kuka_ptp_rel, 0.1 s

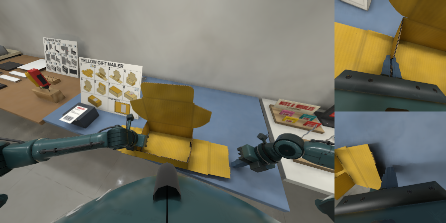R joints 41 84 -75 123 82 -47 49, 310 -288 22, 9 36 -93, -23 -90 -37, 0. L joints 53 47 -85 120 28 -65 69, 431 119 28, 50 -20 -84, -25 -96 8, 3. Torso joints 389. Base. Head 0 45. Camera 110 0 540, 71 0 -71, 0 -100 0

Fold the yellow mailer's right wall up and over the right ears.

R: PTP_REL {A1 -1.36, A2 -0.24, A3 -0.31, A4 -1.72, A5 6.59, A6 5.09, A7 -6.39}
L: GRIP(0.0)
